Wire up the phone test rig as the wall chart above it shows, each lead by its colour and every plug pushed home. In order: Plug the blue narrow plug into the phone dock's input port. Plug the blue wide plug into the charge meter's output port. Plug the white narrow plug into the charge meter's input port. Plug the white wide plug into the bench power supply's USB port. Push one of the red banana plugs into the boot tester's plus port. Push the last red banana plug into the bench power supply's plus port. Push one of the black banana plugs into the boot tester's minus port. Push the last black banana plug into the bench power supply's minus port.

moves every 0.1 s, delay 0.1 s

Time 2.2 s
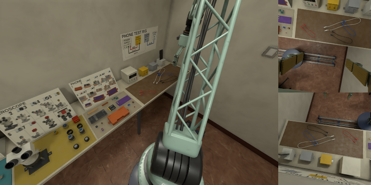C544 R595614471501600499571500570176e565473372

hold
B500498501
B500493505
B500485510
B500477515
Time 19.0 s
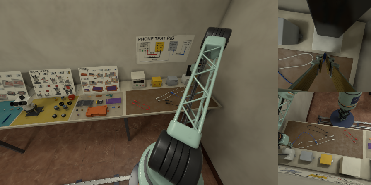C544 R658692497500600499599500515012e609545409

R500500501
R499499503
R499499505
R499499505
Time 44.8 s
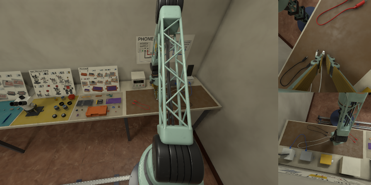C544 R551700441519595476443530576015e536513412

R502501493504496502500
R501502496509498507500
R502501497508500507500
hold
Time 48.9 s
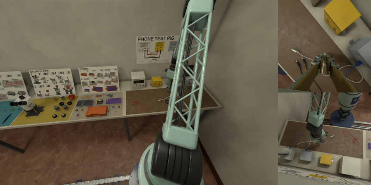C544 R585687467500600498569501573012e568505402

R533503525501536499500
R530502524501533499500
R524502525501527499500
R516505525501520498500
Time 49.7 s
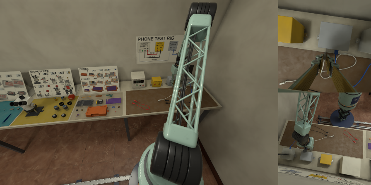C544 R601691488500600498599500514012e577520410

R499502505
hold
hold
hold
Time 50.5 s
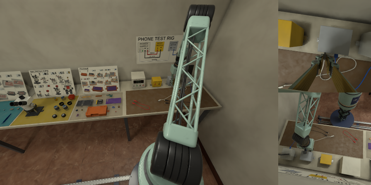C544 R601692491500600499599500514012e577522412

R499500505
R499500504
R499500504
R500500505
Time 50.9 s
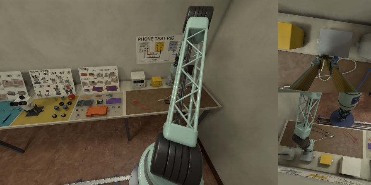C544 R600692493500600499599500514012e576524412

R500500506
R499500507
R499500507
R499500508
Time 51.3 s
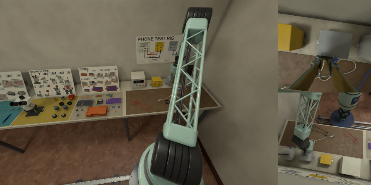C544 R600692494500600498599500514012e576525413

R499500506
R500500500500500500500
R500500500501500500500
hold
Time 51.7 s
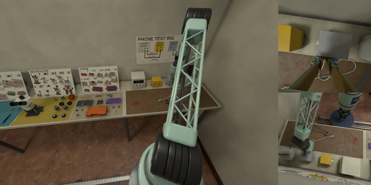C544 R600692494501600497599500514012e576525413

hold
hold
hold
R500500500500500500500
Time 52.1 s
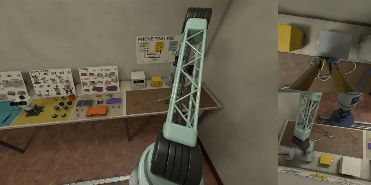C544 R600692494501600497599500514012e576525413

hold
hold
hold
hold
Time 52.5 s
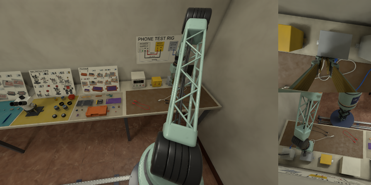C544 R600692494501600497599500514012e576525413

R500500500500500500515
R500500500500500500512
hold
hold
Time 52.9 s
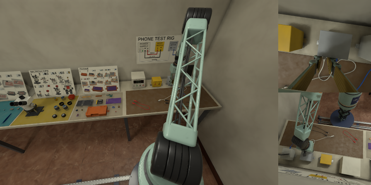C544 R600692494501600498599500514024e576525413

R500498499
R500495496501500500500
R500491492501499500500
R499486486501497500500
R496484479500492500508
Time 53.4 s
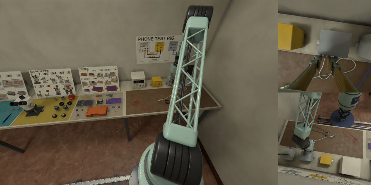C544 R600690493501600499599499515024e576522412

R490485470500485500500
R484490467499477500500
R477495465499469500500
R472499466498464501500
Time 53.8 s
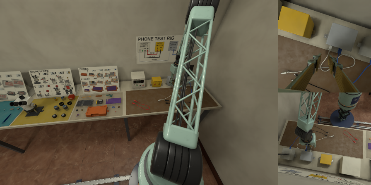C544 R596684481501600500594499535032e574511405

R470500466498462501500
R470501468498463500500
R470502469498465500500
R470503470498465501500
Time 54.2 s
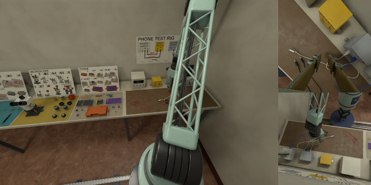C544 R584684466502600501562498579032e567502400

R470503469498464501500
R469502468498463501500
R470501468499463501500
R472504469499463501500
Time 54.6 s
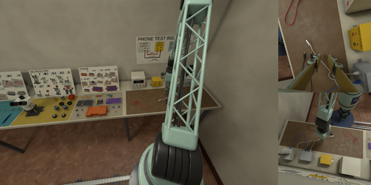C544 R570685450502600501506498600032e559495396

R473508470498465500500
R475512474498470500500
R479513478499476501500
R485513483499482501500
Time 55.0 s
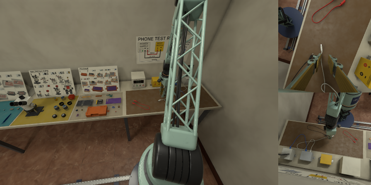C544 R559689438502600502458499591032e553494397

R490510489499488501500
R494507494499493501500
hold
R500501499
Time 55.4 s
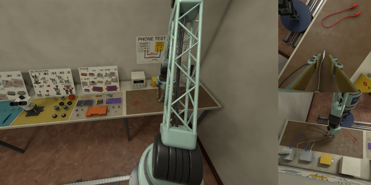C544 R556693433501600502444499583032e551495398

hold
hold
R494503510498502499487
R489507519497503498500
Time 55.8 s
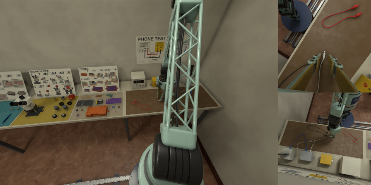C544 R555693433501600501444500583032e550496399

R490509517496502498500
R496509509496501498500
R499510504497500498500
R500512500496500497500
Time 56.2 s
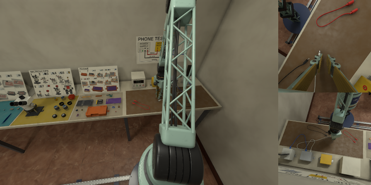C544 R552697439504600494447507584019e546502405

R503508495496500497500
R506504490496500497500
R507502489493499495500
R506501489489498493500
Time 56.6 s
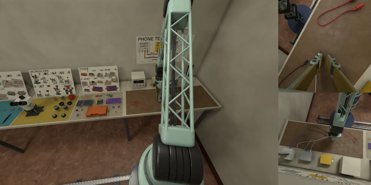C544 R554700436508599488447515584019e544506407

R506501488490495493500
R508500485493493494500
R506500486496492497500
R503501490499494499500
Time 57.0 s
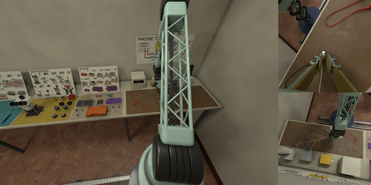C544 R557700431517596478443528577019e541508409

R502501494504496503500
R502502496509499506500
R502502499507500505500
R501500499
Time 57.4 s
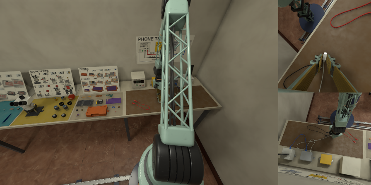C544 R558701429514598485438520576019e545505407

R500501501500500501500
R500500500
hold
hold
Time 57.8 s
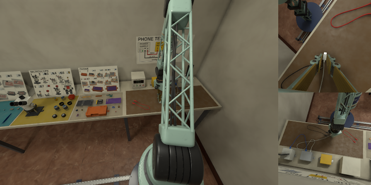C544 R558701429512598486438518576019e546505407

hold
hold
R500500500500500500496
hold
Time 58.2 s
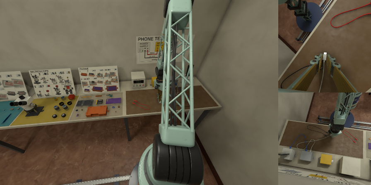C544 R558701429512598486438519576019e546505406

R500501499502500502500
R500502498506500505500
R501503497509500507500
R501503497508500507500
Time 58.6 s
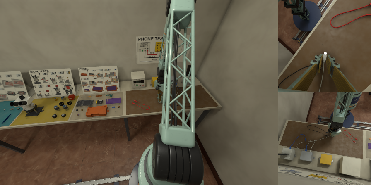C544 R558701428507600494437509577017e550503404

R501503498507500506500
R502502499505500504500
hold
hold
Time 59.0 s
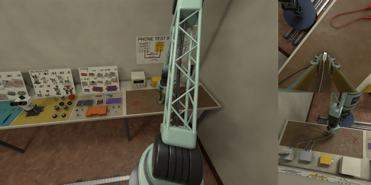C544 R558702428500600502436499577017e555501403

R501501500499500500492
R501501500499500500492
R501501499500500500492
hold
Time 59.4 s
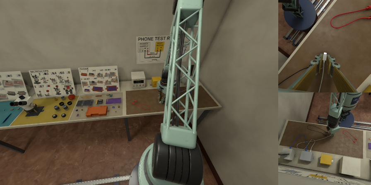C544 R559702428500600501436499577016e555501403

hold
hold
hold
R500499501501501499500
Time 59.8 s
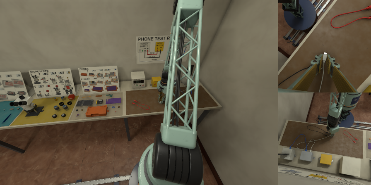C544 R559702427500600501436500577016e555501403

R499495501500502500500
R495488503499505500500
R490481505499510500500
R482479509499517500500
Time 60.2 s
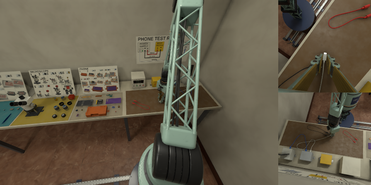C544 R556697429501600501443500582016e553498400

R474480513500524500500
R467483517500529500500
R463486520500531500500
R460490521500533501500
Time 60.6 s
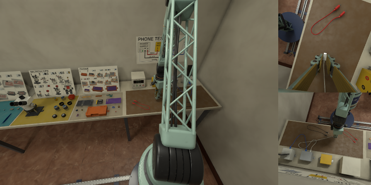C544 R545690434502600501474500597016e544494397

R460493521500533501500
R460496520501534501500
R459499521501534502500
R458501521501534502500
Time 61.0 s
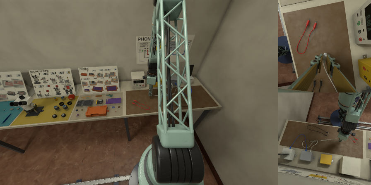C544 R528687443503600499524500597016e531493398

R458501521501534501500
R458501521501534501500
R458502522501534501500
R457503522501535502500
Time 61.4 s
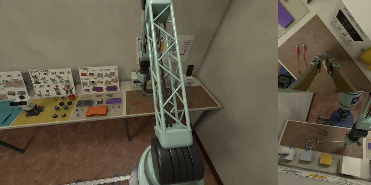C544 R508688454503600498573499569016e515498400

R457502523501535501500
R458502523501534501500
R464504523501529501500
R472505523502522501500
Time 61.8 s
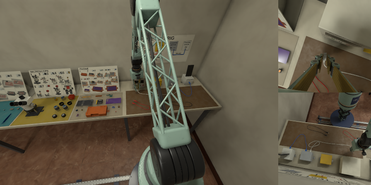C544 R492689462502600497595499530016e507502402

R482507522502514502500
R490508520
R497506516501502502500
R500504511
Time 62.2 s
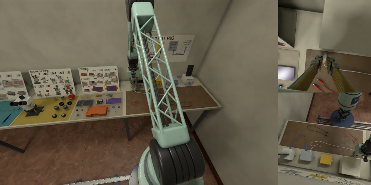C544 R485692472501600497599500513016e502510406

R501502506
hold
hold
R500500500
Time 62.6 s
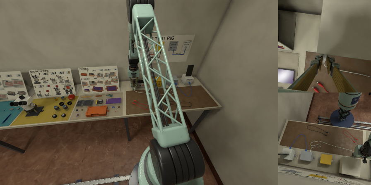C544 R485692473500600498599500513016e502510407

hold
R499500502
R499500503
R499500504
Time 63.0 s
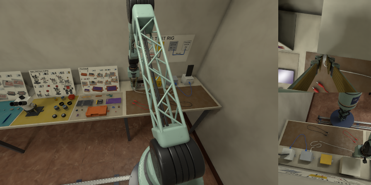C544 R485692474500600498599500513016e502511407

R500500505
R500500505
R500500505
R499500505
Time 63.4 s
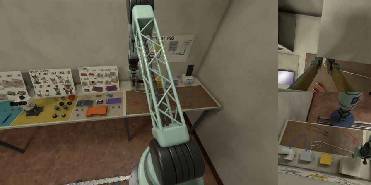C544 R485692476500600498599500513016e502512408

R499500505
R499500505
R499500505501500500500
R500500505
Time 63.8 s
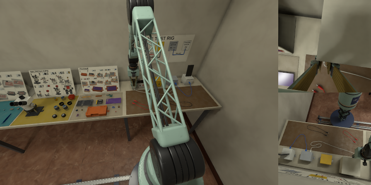C544 R484692478500600498599500513016e502513408

R499500505
R499500506
R499500507
R499500507
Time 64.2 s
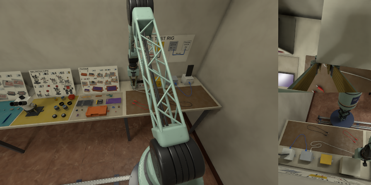C544 R484692479500600498599500513016e502513409

hold
R500500500500500500500
hold
hold
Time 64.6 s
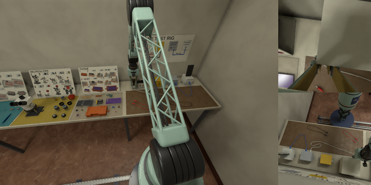C544 R484692480500600499599500513016e502513409

hold
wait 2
R500500500500500500515
R500500500500500500512
hold
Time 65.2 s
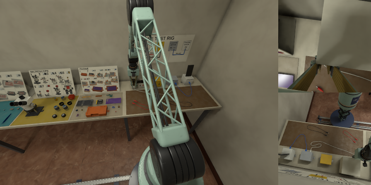C544 R484692480500600499599500513020e502513409

hold
R500499499
R500496497
R501491493
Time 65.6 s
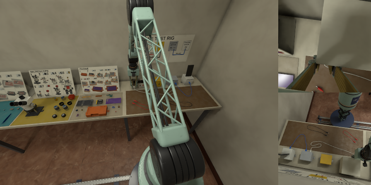C544 R484692479500600499599500513028e502513408

R502486486500498500500
R503483477500496500514
R504484468500491500500
R505489461499484500500
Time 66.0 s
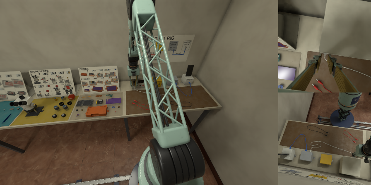C544 R485686472500600500598500517028e502507404

R505497458499475499500
R505502457498468499500
R505504457498463499500
R506505459498462500500
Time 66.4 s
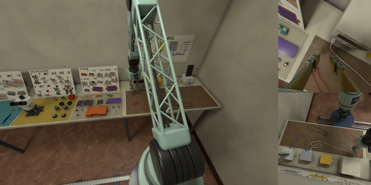C544 R487685454501600501584499554042e503497397

R505508460498466500500
R504512464498471499500
R503515469499478499500
R503515475499485500500
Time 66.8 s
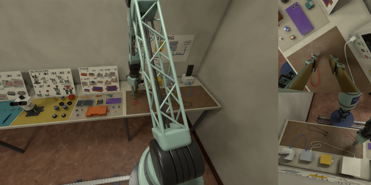C544 R490690436501600501547498588042e502494394

R503513483498491500500
R502508490498496500500
hold
R500501499
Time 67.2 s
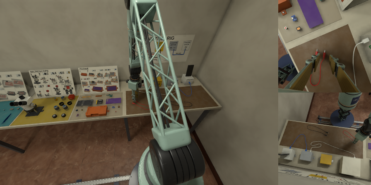C544 R491693431501600500539499592042e501496395

hold
hold
R500504499500499500480
R500509499
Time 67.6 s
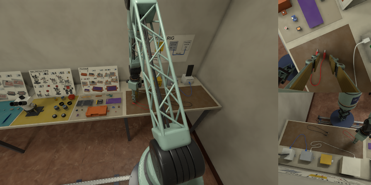C544 R491694431501600500539500592042e501497396

R500514499
R500515499
R500513499
R500510499
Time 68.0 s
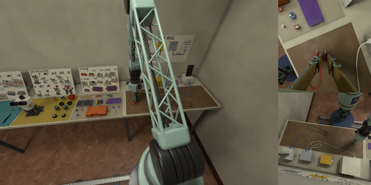C544 R491700430501600499538500592022e500501400

R500505500
hold
hold
hold
R500500500500500500478
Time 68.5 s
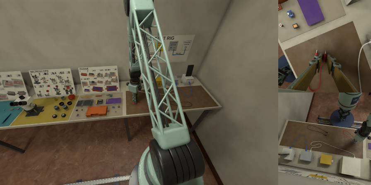C544 R491701430501600500538500592022e500502400

hold
hold
hold
hold
hold
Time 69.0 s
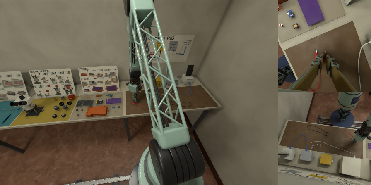C544 R491701430501600500538500592011e500502400

R501498500
R501495501
R504489503500502500500
R508482507500505500500
R516477511500509500500
